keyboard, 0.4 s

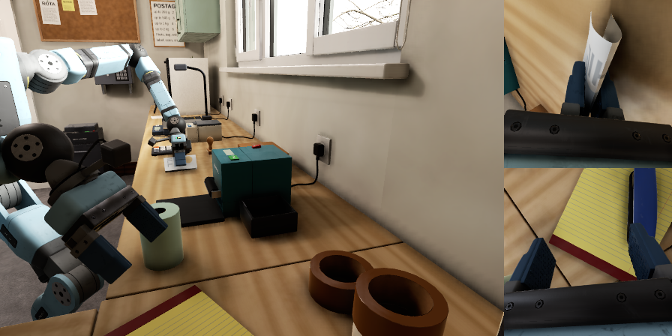R -157 225 356, 68 72 -14, -20 0 -98, 85. L -276 344 1115, 18 75 -64, -21 66 72, 11. Camera 1153, 0 31 95, 100 1 0

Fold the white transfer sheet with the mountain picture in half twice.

L> s1 k3 l1 x11
